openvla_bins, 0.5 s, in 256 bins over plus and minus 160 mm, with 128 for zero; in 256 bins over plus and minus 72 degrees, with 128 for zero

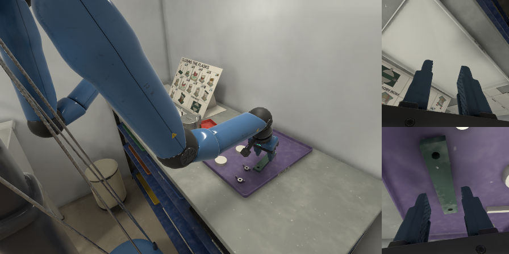R 293 109 804, 34 61 72, -72 -32 61, 42. L -267 -125 983, 25 57 78, -93 -9 36, 35. Base. Camera 580, -6 -85 -52

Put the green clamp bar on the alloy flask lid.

137 142 146 128 128 128 115 128 128 128 128 128 128 94 128 128 128
